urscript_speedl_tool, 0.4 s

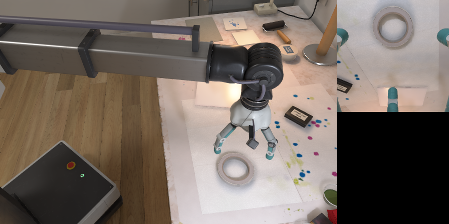R 162 581 396, 0 100 0, -77 0 64, 130, tips 0 -73 147, 63 36 146, -63 36 146. Camera 734, -4 75 66, 100 6 0

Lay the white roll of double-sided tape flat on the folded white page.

speedl(in_tool([0.000, 0.001, 0.100, 0.00, 0.00, 0.00]), a=5)
rq_move(21)
set_thumb([0.000, 0.000, 0.000])
set_index([0.000, 0.000, 0.000])
set_middle([0.000, 0.000, 0.000])
